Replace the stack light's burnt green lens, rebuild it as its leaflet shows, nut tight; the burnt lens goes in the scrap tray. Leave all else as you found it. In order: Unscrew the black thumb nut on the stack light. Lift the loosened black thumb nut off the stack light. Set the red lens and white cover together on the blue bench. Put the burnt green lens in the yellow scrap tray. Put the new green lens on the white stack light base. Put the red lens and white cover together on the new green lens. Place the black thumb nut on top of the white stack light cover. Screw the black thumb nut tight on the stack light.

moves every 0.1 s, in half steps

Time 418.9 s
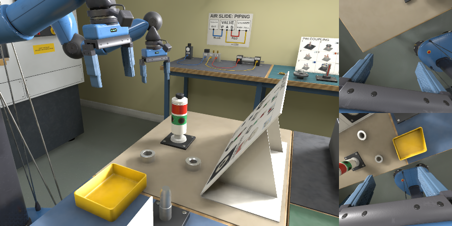C522 R467539400508600501440506421094e388509404 L486567507505600498412503453094e407532503

R500500500500500500486
R488504483495500496500
R471510458489498491500
R455518436487498485500
R445520422484498482500
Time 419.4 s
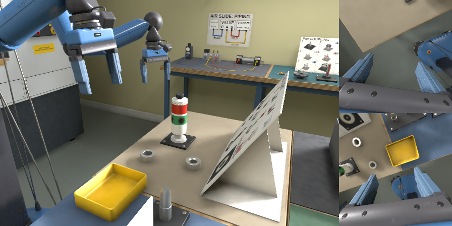C522 R460542389517598493441505419080e380516402 L486567507505600498412503453094e407532503

R441522416480498480500
R441522416479498479500
R442522419480498480500
R446522421480500482500
R454518431482500485500
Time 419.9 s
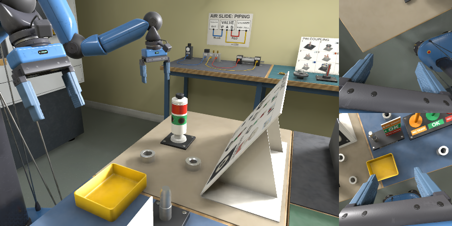C522 R445548366535590476443501418080e357529399 L486567507505600498412503453094e407532503

R464512449488500488500
R478508470493500492500
R492504490
hold
hold
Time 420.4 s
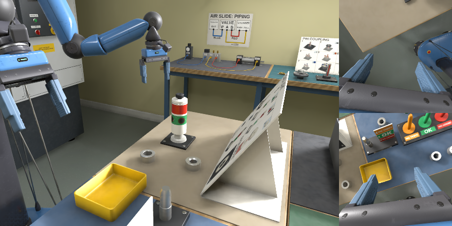C522 R441549360540588472443500418080e349532399 L486567507505600498412503453094e407532503

hold
B502498504
B505493514
B511487526
B516481539
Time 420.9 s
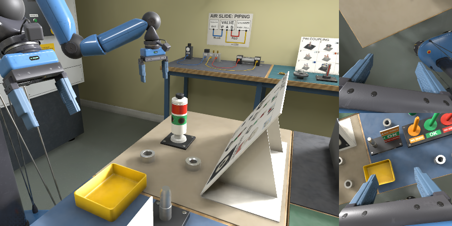C522 R447549362541587474448500415080e353532396 L484567511505600498415503448094e406532502

B521476550
B526472559
B529469566
B530467571
B531466573
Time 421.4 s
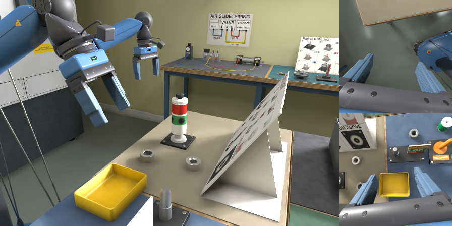C522 R475549371546588486470500404080e374532382 L474567524505600500430503429094e401532498

B532467573
B530469570
B527471564
B523474555
B519478546
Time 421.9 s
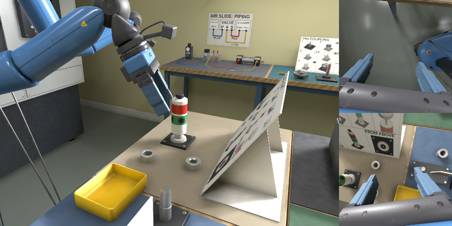C522 R501549387548588497494500400080e400532373 L462567535505600501450503414094e397532492

B514483535
B509489522
B503496509
hold
hold
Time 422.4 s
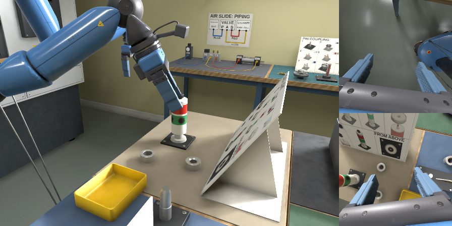C522 R505549392548588500500500400080e407532372 L458567538505600501454503411094e396532490

hold
R501500498
hold
hold
hold
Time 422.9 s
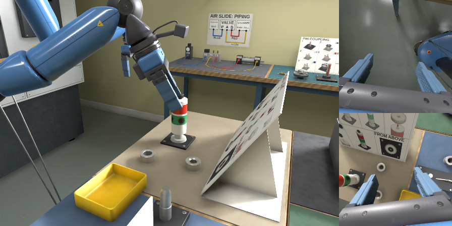C522 R505549391548588500500500400080e407532372 L458567538505600501454503411094e396532490

hold
hold
L513494482505510494474
L530488459509520489500
L539486443511524485500
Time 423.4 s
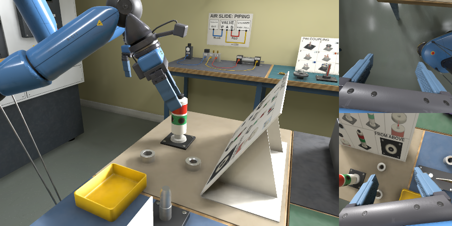C522 R505549392548588500500500400080e407532372 L463565532511599506446510416089e394532487

L544488437512528483500
L546490433510530483500
L547490431510532483500
L548490427510532483500
L550490424508532486500
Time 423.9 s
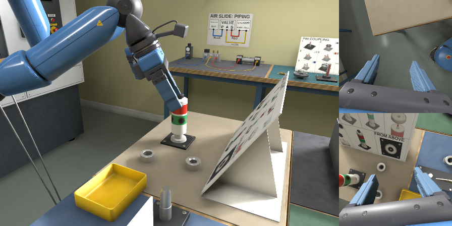C522 R505549392548588500500500400080e407532372 L476562513528595510427528437068e390534479

L553490421508534488500
L553490416504536491500
L554492410504538495500
L556492411504536500500
L551492411504536506500
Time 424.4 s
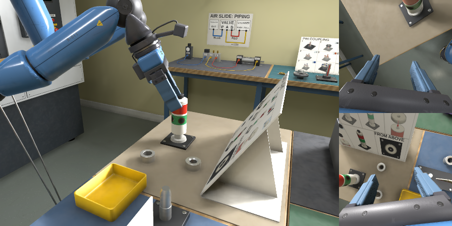C522 R505549392548588500500500400080e407532372 L492560489534594505412534468068e396533475

L549492410502536510500
L548494412502534514500
L546494418503532519500
L543494420504530521500
L540496421504528521500
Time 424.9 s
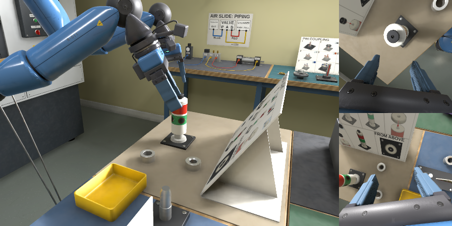C522 R505549392548588500500500400080e407532372 L505559466518598499402518498068e416526470

L537500427503526523500
L534504434503526523500
L524514452503520519500
L513522471502520514500
L506516487501552507500
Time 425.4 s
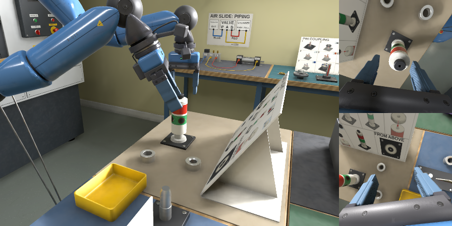C522 R505549391548588500500500400080e407532372 L512562452500600500403500524068e433513463

L501504498500590500500
L497498501501606498500
L499498502500600500500
L500500500500562500500
hold
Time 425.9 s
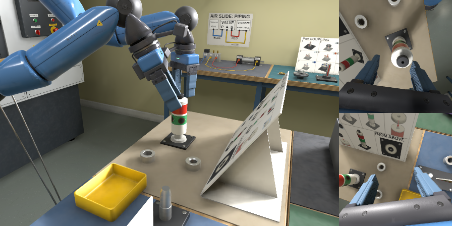C522 R505549392548588500500500400080e407532372 L512563452500600500446500584068e434512463

L501500498500504500500
hold
hold
L491504511500510500488
L482510520500520500500
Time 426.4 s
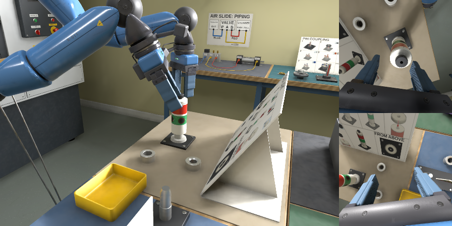C522 R505549392548588500500500400080e407532372 L511563454500600500452500588068e433513463

L485514518500520500500
L491514511500518500500
L496512505500516500500
L499508502500514500500
L500506500500512500500
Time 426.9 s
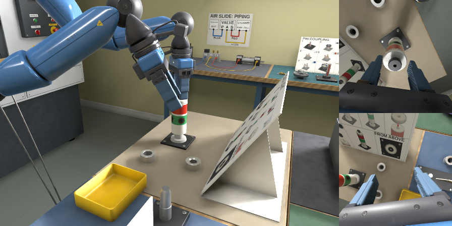C522 R505549392548588500500500400080e407532372 L510567456500600500467500594056e430515465

L500506500500510500500
L498504499
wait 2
L500500500
L500500500500500500460
L500498500500500500460
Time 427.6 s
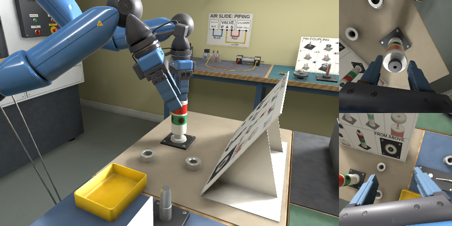C522 R505549392548588500500500400080e407532372 L509568456500600500470500595056e430516465

L500498500500500500460
hold
L500500500500500500460
L500500500500500500468
hold
hold
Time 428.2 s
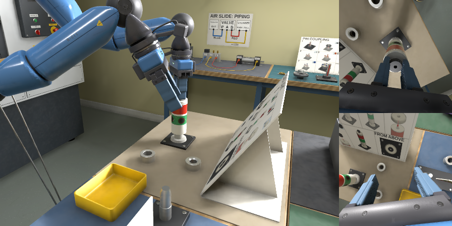C522 R505549392548588500500500400080e407532372 L510567456500600500470500595027e430515465

L499500502500492500500
L499500502500454500500
L500500500500412500500
L500500500500394500500
L499500502500392500500
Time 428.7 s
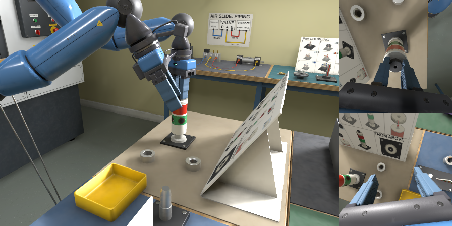C522 R505549392548588500500500400080e407532372 L510567455500600500424500565027e430515465

L499500502500392500500
L499500502500392500500
L499500502500392500500
L499500502500390500500
L499500502500390500500
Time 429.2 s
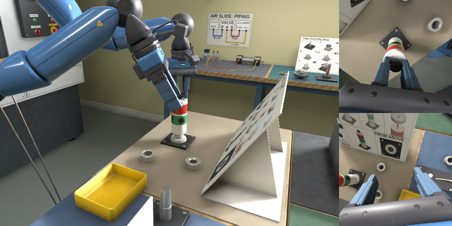C522 R505549391548588500500500400080e407532372 L510567455500600500406500467027e430516465

L499500502500392500500
L497500501500392500500
L497500501500398500500
L497500501500438500500
L497500501500480500500
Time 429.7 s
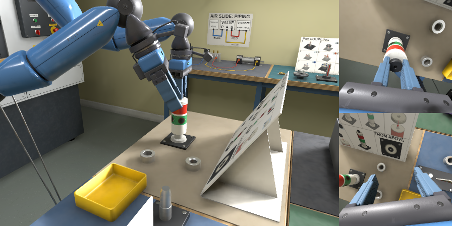C522 R505549392548588500500500400080e407532372 L510567456500600500467500406027e430516465

hold
hold
L497500501500500500514
L497500501500500500511
hold
hold
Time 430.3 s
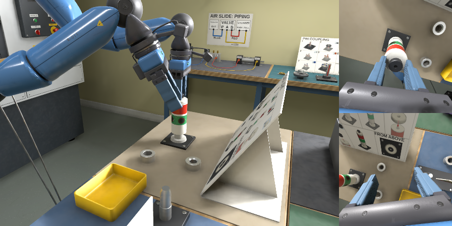C522 R505549392548588500500500400080e407532372 L509567456500600500469500405038e430516465

hold
hold
L501500498500526500500
L501500498500570500500
L500498500500600500500
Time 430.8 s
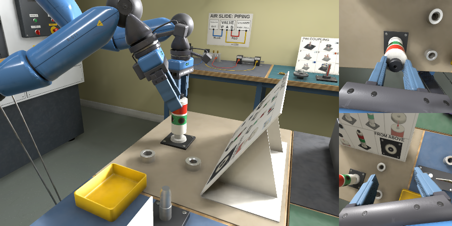C522 R505549392548588500500500400080e407532372 L509568456500600500437500422038e430516465

L500498500500608500500
L500500500500608500500
L500500500500608500500
L500498500500608500500
L500498500500608500500
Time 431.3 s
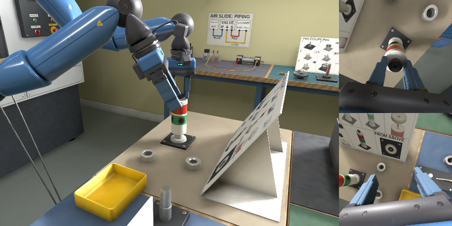C522 R505549392548588500500500400080e407532372 L510567456500600500401500515038e430516465

L500500500500608500500
L497500501500608500500
L497500501500610500500
L500500500500610500500
L500498500500608500500
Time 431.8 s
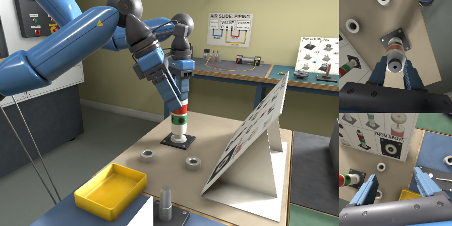C522 R505549392548588500500500400080e407532372 L510567456500600500464500593038e430516465

L500498500500608500500
L500500500502608501500
L500500500500608500500
L498500499500608500500
L498500499500608500500
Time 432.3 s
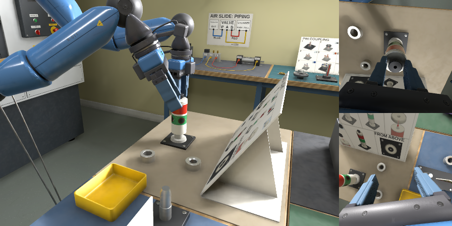C522 R505549392548588500500500400080e407532372 L509568456500600500562500578038e430515465

L500498500500608500500
L500498500500608500500
L500500500500608500500
L500500500500610500500
L500498500501610498500
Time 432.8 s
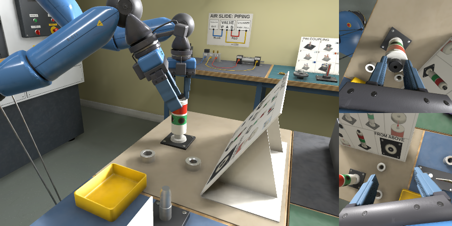C522 R505549392548588500500500400080e407532372 L510567456500600500599500485038e431515465

L498498499501608498500
L498500499500608500500
L499500502500608500500
L499500502500608500500
L500500500500608500500
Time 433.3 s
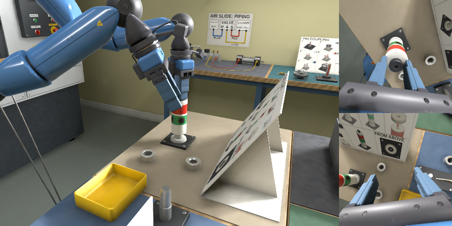C522 R505549392548588500500500400080e407532372 L509567456500600500537500407038e430516465

L500500500500584500500
L500498500500540500500
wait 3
L500500500500500500462
hold
hold
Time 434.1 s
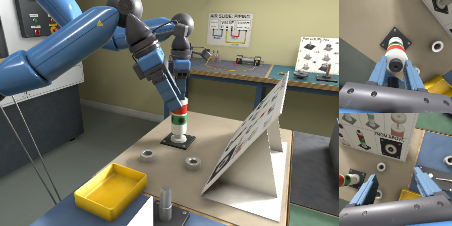C522 R505549392548588500500500400080e407532372 L510567456500600500509500400038e430515465

hold
hold
hold
hold
hold
L500500500500474500500
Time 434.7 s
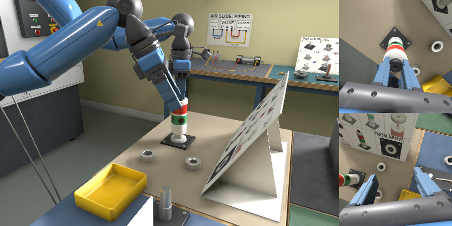C522 R505549392548588500500500400080e407532372 L510567456500600500509500400026e430515465

L500500500500430500500
L500500500500402500500
L500500500500392500500
L500500500500390500500
L500500500500392500500
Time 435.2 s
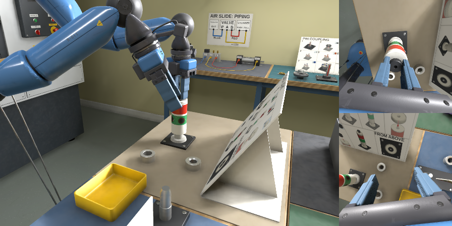C522 R505549392548588500500500400080e407532372 L510567456500600500583500444026e430515465

L500500500500392500500
L500500500500392500500
L500500500500392500500
L500500500500392500500
L500500500500392500500
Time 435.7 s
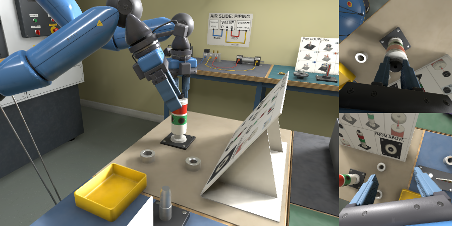C522 R505549392548588500500500400080e407532372 L510567456500600500590500543026e431515465

L500500500500390500500
L500500500500390500500
L500500500500392500500
L500500500500392500500
L500500500500392500500
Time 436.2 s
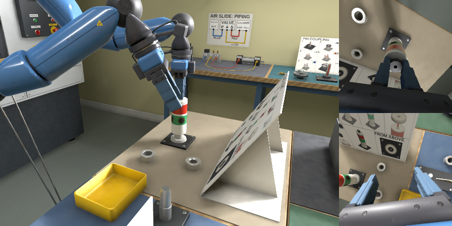C522 R505549392548588500500500400080e407532372 L510567456500600500508500600026e431515465

L500500500500392500500
L500500500500390500500
L500500500500390500500
L500500500500392500500
L500500500500392500500
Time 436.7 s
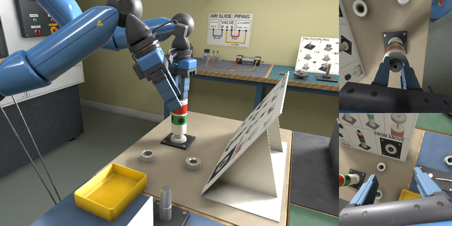C522 R505549392548588500500500400080e407532372 L510567456500600500418500557026e431515465

L500500500500392500500
L500500500500392500500
L500498500500392500500
L500500500500390500500
L500500500500390500500
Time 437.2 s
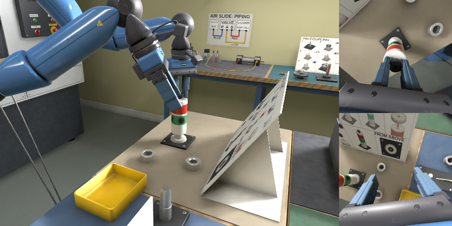C522 R505549392548588500500500400080e407532372 L510567456500600500410500457026e431515465

L500500500500392500500
L500500500500392500500
L500500500500416500500
L500500500500460500500
hold
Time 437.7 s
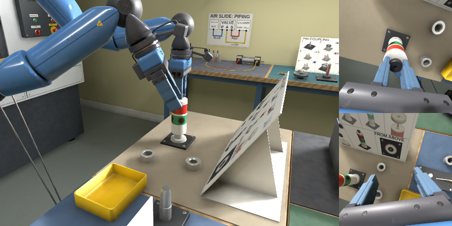C522 R505549392548588500500500400080e407532372 L510567456500600500468500405026e431515465

hold
L500500500500502500515
L500500500500500500511
L500500500500500500500
hold
hold
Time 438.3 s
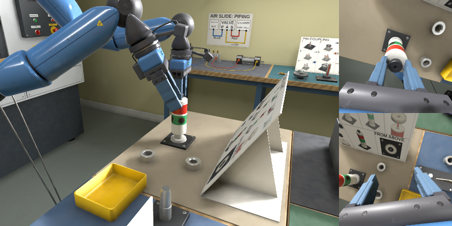C522 R505549392548588500500500400080e407532372 L510567456500600500468500405037e431515465

hold
L498498499500508500500
L498498499500546500500
L500500500500588500500
L500500500500606500500
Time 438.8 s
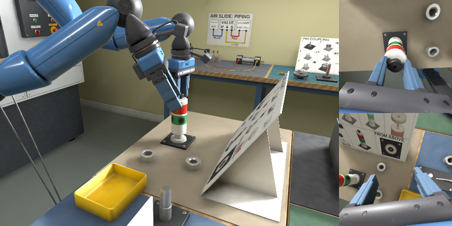C522 R505549392548588500500500400080e407532372 L510567455500600500429500429037e431515465

L499498502500608500500
L499500502500608500500
L500500500500608500500
L498500499500608500500
L498498499500608500500
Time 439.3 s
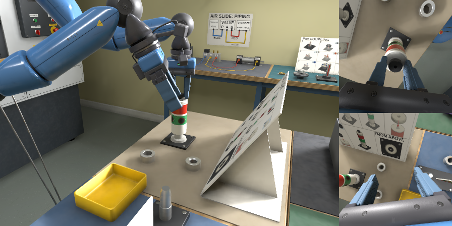C522 R505549392548588500500500400080e407532372 L509567456500600500403500525037e430515465

L500500500500608500500
L500500500500608500500
L500498500500608500500
L500498500500610500500
L500500500500610500500
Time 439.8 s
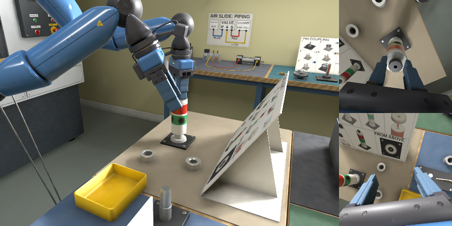C522 R505549392548588500500500400080e407532372 L510567456500600500474500597037e430516465

L500500500500608500500
L500498500500608500500
L498498499500608500500
L498500499500608500500
L500500500500608500500
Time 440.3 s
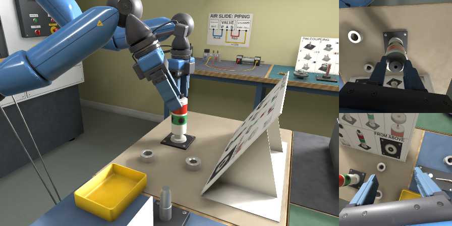C522 R505549392548588500500500400080e407532372 L510567455500600499570500571037e430515465

L500500500500608500500
L500500500500608500500
L500500500501608498500
L500498500501610498500
L497498501502610501500
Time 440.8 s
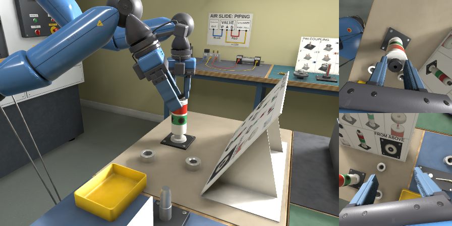C522 R505549392548588500500500400080e407532372 L510567456500600500597500474037e430515465

L498498499500608500500
L500500500500608500500
L499500502500608500500
L500500500500608500500
L500500500500600500500
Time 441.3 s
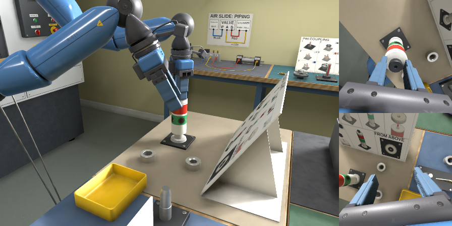C522 R505549392548588500500500400080e407532372 L510567456500600500527500404037e431515465

L500500500500562500500
L500498500500522500500
hold
hold
L498500499500498500463
hold
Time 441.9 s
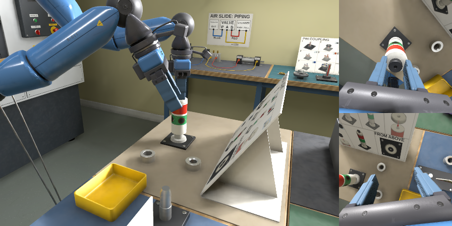C522 R505549392548588500500500400080e407532372 L510567456500600500509500400037e431515465

hold
hold
hold
hold
L500500500500492500500
